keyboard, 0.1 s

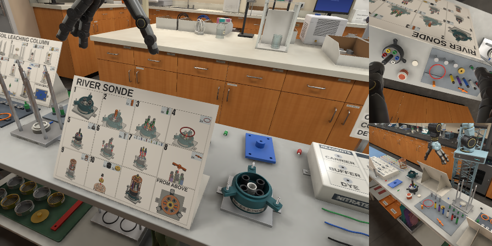R -164 114 569, 0 100 0, -99 0 11, 152, tips 0 -93 176, 30 124 157, 0 90 178, -30 124 157. Base. Camera 480, 3 51 86, 100 -6 0

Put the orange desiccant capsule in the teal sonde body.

> f1 w5 e3 x2 thumb 0 4 0 middle 0 -3 0
